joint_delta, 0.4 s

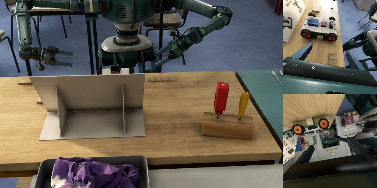R joints 42 101 -78 102 -6 77 -125, 287 -351 134, 9 97 -24, -100 9 0, 108. L joints 74 50 -81 104 -52 61 -68, 402 63 140, -24 -77 -59, -95 30 0, 110. Torso joints 404. Base. Camera 1770 -355 844, -82 20 -54, 24 97 0

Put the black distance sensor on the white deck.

R500500501499500501501500 L492504505494509504485500 B500500500
